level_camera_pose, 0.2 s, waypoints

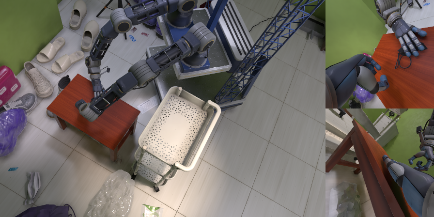R -143 1533 752, 11 93 -35, 17 -36 -92, 25, tips 46 87 62, 22 121 81, 4 129 85, -15 123 80. L -214 1426 611, 0 100 1, 61 1 -79, 10, tips 15 -23 90, 15 -55 92, 6 -37 62, -8 -34 55. Camera 1842, 14 90 41, 99 -16 0
R464883438511593465517464408025t500500500i500500500m500500500r500500500 L447857403500600501561501421010t500500500i500500500m500500500r500500500

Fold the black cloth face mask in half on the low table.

R464885438511593466517464408025m500499501r501498502 Lt500500501
